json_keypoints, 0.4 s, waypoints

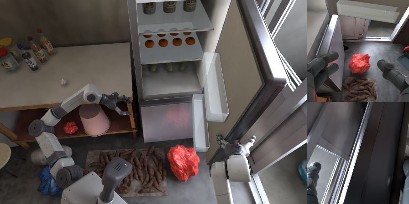R 779 -308 336, 81 25 -54, -47 82 -32, 126, tips 0 -75 146, 12 76 146, -12 74 146. L 665 278 179, 54 -63 -55, -75 -66 3, 68, tips 0 43 145, 12 -41 147, -12 -42 146. Camera 241 -262 1167, 45 37 -81, 63 -78 0
{"right": {"points": [682.5, -337.3, 400.6, 813.3, -367.7, 359.4, 745.0, -247.3, 312.6], "thumb": [0.0, -74.9, 145.6], "index": [11.5, 76.0, 145.7], "middle": [-11.5, 74.2, 146.5]}, "left": {"points": [600.2, 354.5, 245.2, 632.0, 249.4, 179.8, 697.8, 307.4, 177.5], "thumb": [0.0, 43.2, 145.3], "index": [11.5, -41.3, 146.8], "middle": [-11.5, -41.9, 146.4]}}

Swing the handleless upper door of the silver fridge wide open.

{"right": {"points": [750.8, -421.1, 374.5, 885.8, -432.1, 337.4, 803.1, -321.1, 290.9], "index": [11.5, 73.6, 146.8], "middle": [-11.5, 73.6, 146.8]}, "left": {"points": [586.7, 442.0, 253.3, 627.5, 347.3, 177.6, 684.0, 415.0, 174.8], "thumb": [0.0, 42.7, 145.6], "index": [11.5, -41.7, 146.8], "middle": [-11.5, -41.5, 146.4]}}
